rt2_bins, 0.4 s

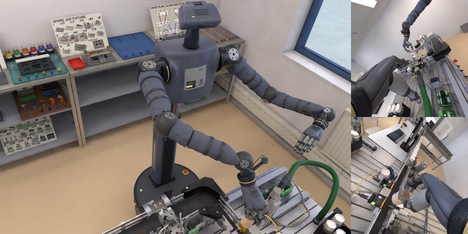R 730 -93 274, 0 0 -100, 100 0 0, 30, tips 15 24 124, 23 70 125, 6 68 125, -10 43 55, -22 42 51. L 582 330 293, 15 -48 -86, -25 83 -50, 96, tips 15 12 123, 21 -106 124, 4 -106 125, -13 -107 122, -28 -104 102. Base. Camera 1064 -710 1247, -63 42 -65, 49 87 8

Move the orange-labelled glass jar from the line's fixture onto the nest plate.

0 108 137 156 128 128 128 214 127 128 128 128 128 128 128 128 128 128 128 128 128 128 128 128 128 128 128 128 128 0 128 128 128 128 128 128 128 128 128 128 128 128 128 128 128 128 128 128
